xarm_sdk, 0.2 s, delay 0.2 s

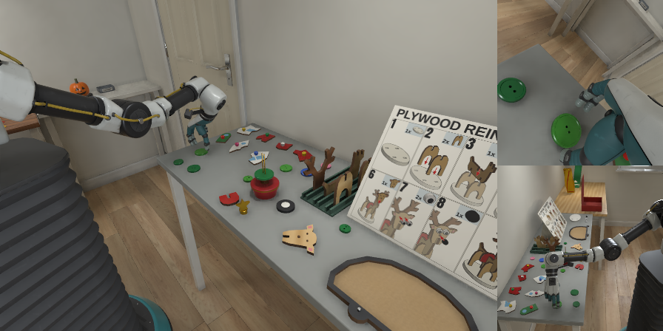R 616 -116 816, 0 0 -100, 17 99 0, 64, tips 15 7 124, 24 86 125, 6 86 125, -10 40 66, -21 39 60. Base. Camera -139 -858 1297, 72 49 -50, 53 -85 -8
arm.set_servo_cartesian([616.1, -116.3, 816.3, 180.0, 0.0, 170.1])
arm.set_gripper_position(569)
arm.move_thumb(15.1, 6.9, 124.3)
arm.move_index(23.6, 86.2, 125.4)
arm.move_middle(6.1, 86.0, 125.1)
arm.move_ring(-9.5, 40.2, 65.7)
arm.move_little(-21.5, 39.3, 59.5)
base.move(0.0, 0.0, 0.0)

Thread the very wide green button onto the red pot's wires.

arm.set_servo_cartesian([615.7, -117.2, 811.5, 180.0, 0.0, 170.0])
arm.set_gripper_position(572)
arm.move_thumb(15.3, 7.1, 124.4)
arm.move_index(23.6, 86.4, 125.4)
arm.move_middle(6.1, 85.7, 125.1)
arm.move_ring(-9.5, 40.2, 64.9)
arm.move_little(-21.3, 39.3, 59.6)
base.move(0.0, 0.1, 0.0)
